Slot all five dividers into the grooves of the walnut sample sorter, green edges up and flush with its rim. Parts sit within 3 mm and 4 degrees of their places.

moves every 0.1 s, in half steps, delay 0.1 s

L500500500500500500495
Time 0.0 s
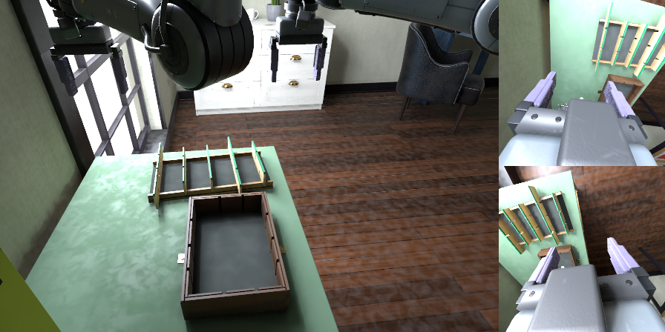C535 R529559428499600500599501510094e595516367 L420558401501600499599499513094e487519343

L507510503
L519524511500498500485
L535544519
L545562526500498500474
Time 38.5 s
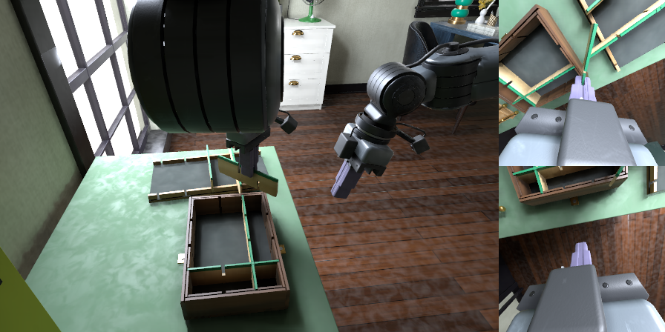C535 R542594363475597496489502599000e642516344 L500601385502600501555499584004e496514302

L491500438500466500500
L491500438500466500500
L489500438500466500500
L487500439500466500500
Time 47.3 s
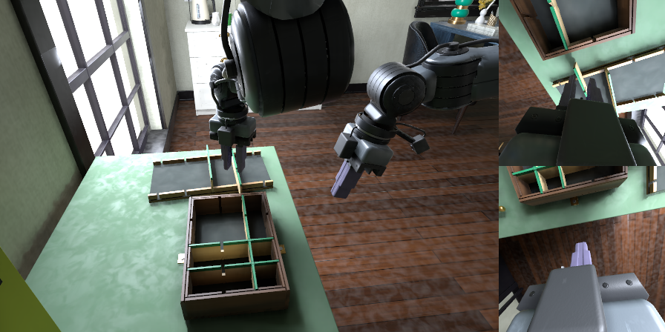C535 R542594363475597496489501599000e642516344 L492605401499600501405499530024e510517319

L496498556502466501500
L497498554502466501500e493504552
L497498554500466500500
L495500553500466500500e492502554
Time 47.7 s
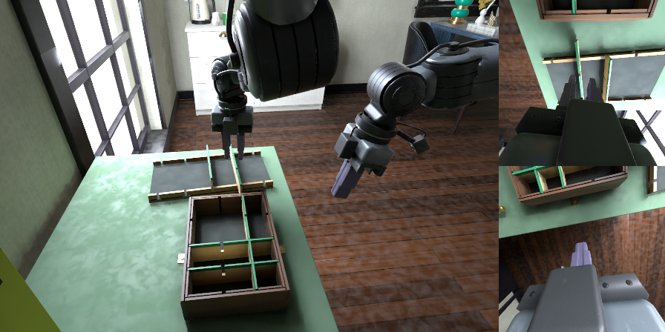C535 R542594363475597496489501599000e642516344 L491605414499600501400499504024e510518332

L497508549500468500500
L496522538500472500500e494498546
L499540526500484500500e489498532
L498556510
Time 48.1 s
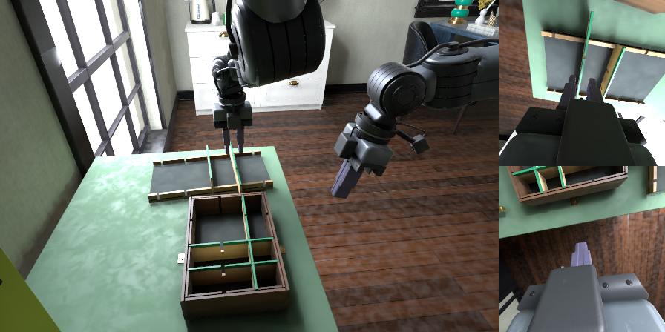C535 R542594363475597496489501599000e642516344 L490609424499600500402499481024e509518343

L501552503
L504536502e498498514
L500518500
hold
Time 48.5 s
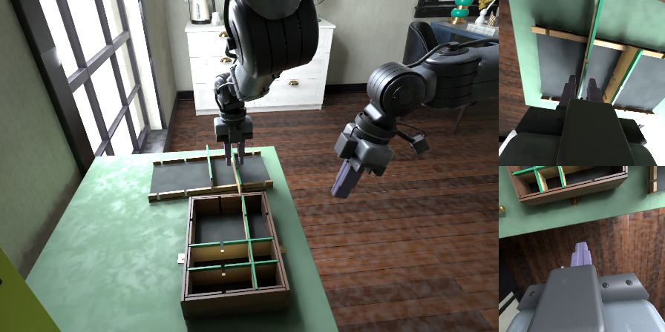C535 R542594363475597496489501599000e642516344 L490618424499600500402499481024e508518349

hold
hold
hold
L502502501500500500494
L502504501500500500476
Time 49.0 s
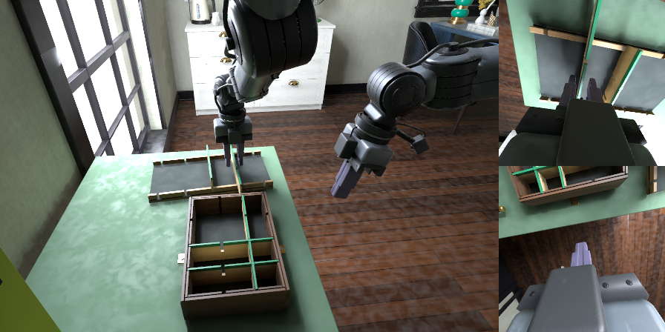C535 R542594363475597496489501599000e642516344 L490619424499600500402499481024e508518349

L502502501
hold
hold
hold
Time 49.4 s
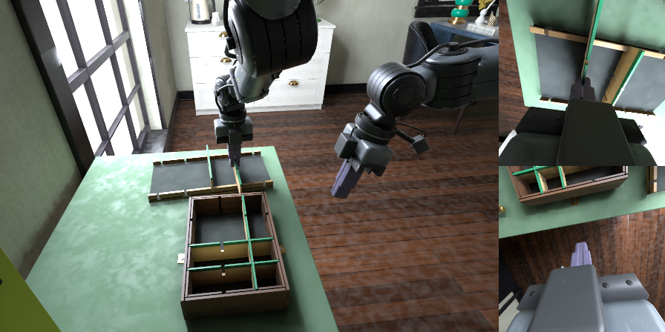C535 R542594363475597496489501599000e642516344 L490619425499600500402499481004e508518350

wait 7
L500494500
L501488498
L501480498
L500470500
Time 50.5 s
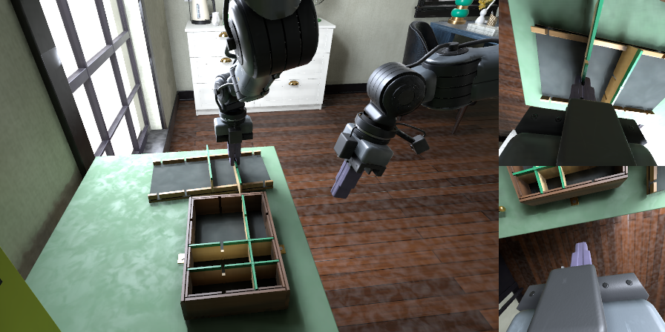C535 R542594363475597496489501599000e642516344 L490618424499600500402499481004e508518349

L499460502
L497456501
L499450497500504500500
L500448491500512500500
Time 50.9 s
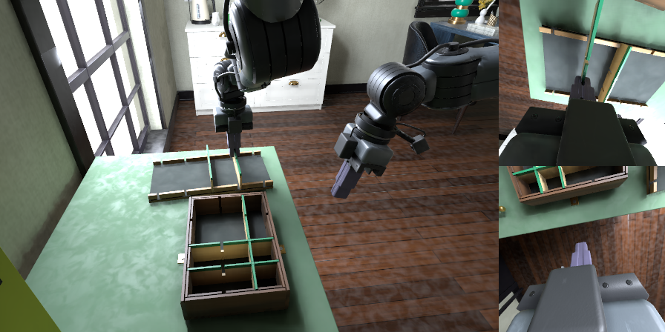C535 R542594363475597496489501599000e642516344 L490609425499600501402499481004e508518345

L500466482500522500500
L498490477498530499500e479504464
L498498475498534499500
L497498474500534500500
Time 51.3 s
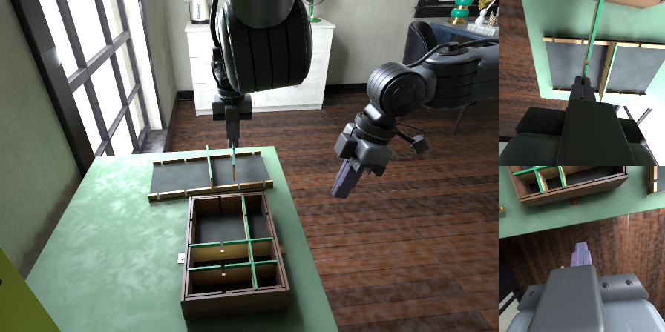C535 R542594363475597496489502599000e642516344 L490602421499600500400499496004e504519337

L501500474500534500500
L500502476500534500500
L498500475500534500500
L498500475501534498500
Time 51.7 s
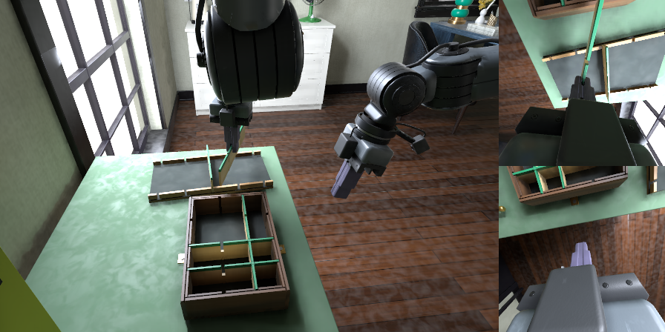C535 R542594363475597496489502599000e642516344 L490602415499600501403499523004e502520330

L498500475501534498500
L498500475500534500500
L498500475500534500500
L498500475500534500500
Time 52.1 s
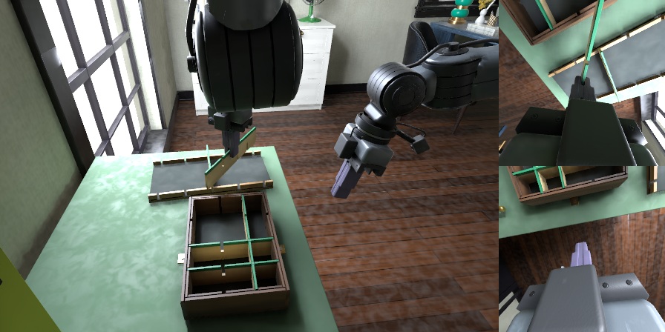C535 R542594363475597496489502599000e642516344 L490602409499600501412499548004e500519324

L498498475500532500500
L498498475500532500500
L498500475500534500500
L498500475500534500500
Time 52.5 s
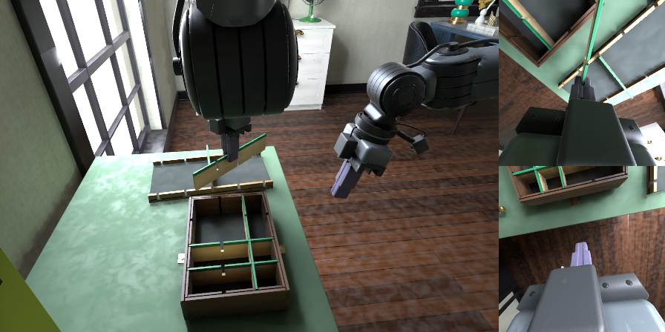C535 R542594363475597496489502599000e642516344 L490602403500600501428499569004e499518318

L499500473500534500500
L498500475500534500500
L498500475500534500500
L500500476500534500500e486494478
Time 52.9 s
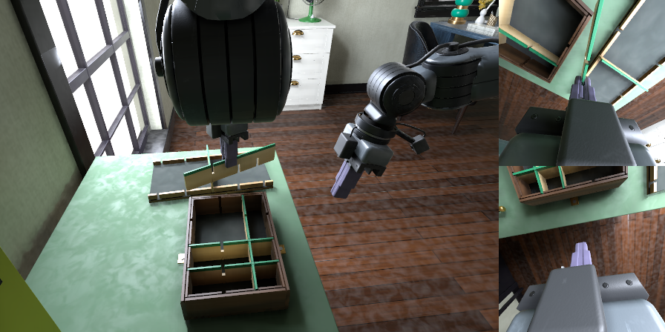C535 R542594363475597496489502599000e642516344 L490602397500600501449499586004e496517312

L500500476500534500500
L498498475501534498500
L498500475499532497500
L500500476498532499500
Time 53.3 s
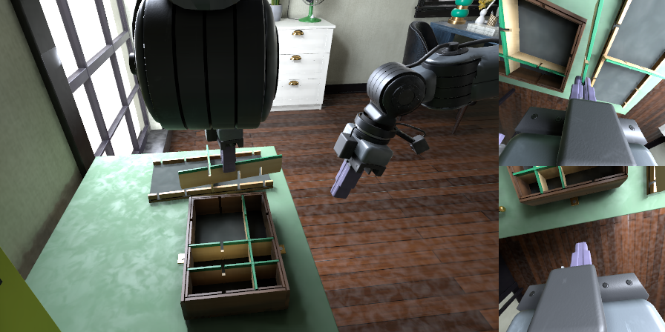C535 R542594363475597496489501599000e642516344 L489601391500600502473499596004e494515306

L498500475500534500500
L497500472500534500500e475490477
L497500472500534500500
L498498475500534500500
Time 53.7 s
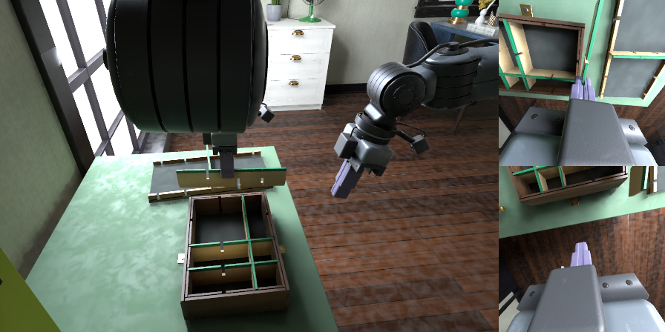C535 R542594363475597496489502599000e642516344 L489601385501600501499499600004e490513302

L501498474500534500500
L501500474500534500500
L498500477500534500500
L498500477500534500500
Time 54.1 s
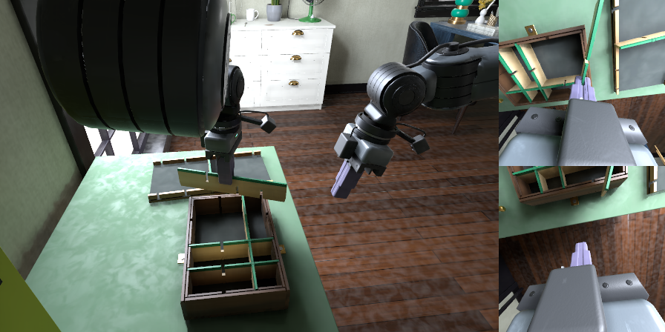C535 R542594363475597496489501599000e642516344 L489601379501600501526499597004e485511297

L498500475498534499500
L499500473498534499500
L498500475500534500500
L498500475501534498500
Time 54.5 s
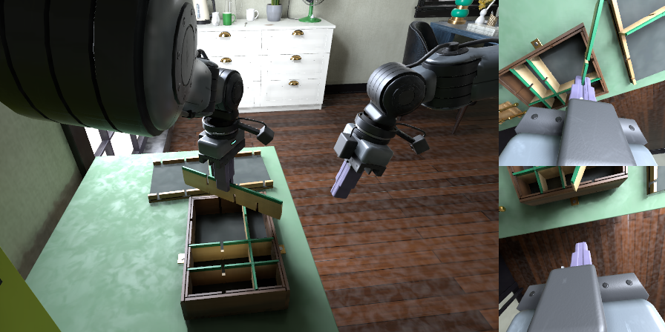C535 R542594363475597496489501599000e642516344 L488601374501600500550499586004e480509294

L498500475501534498500
L499500473500532500500
L498498475500532500500e453482496
L498498475500534500500
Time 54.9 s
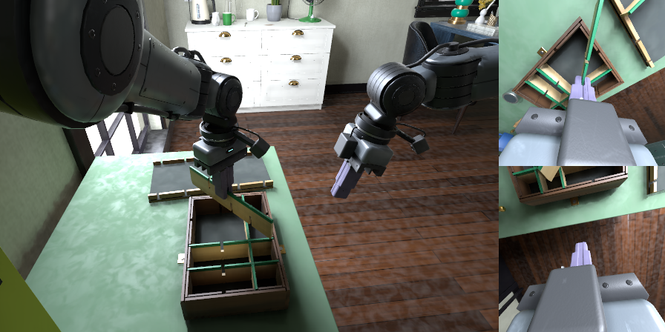C535 R542594363475597496489501599000e642516344 L487601368501600500571499570004e472505291

L498500475500534500500
L499500473500534500500
L500500476500534500500
L498498477500534500500
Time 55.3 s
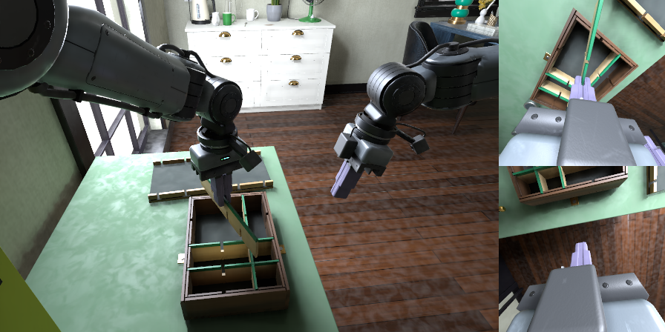C535 R542594363475597496489501599000e642516344 L487601362501600500587499549004e461500291

L498498475500534500500
L498500475498534499500
L499506478498530499500
L500512482500524500500
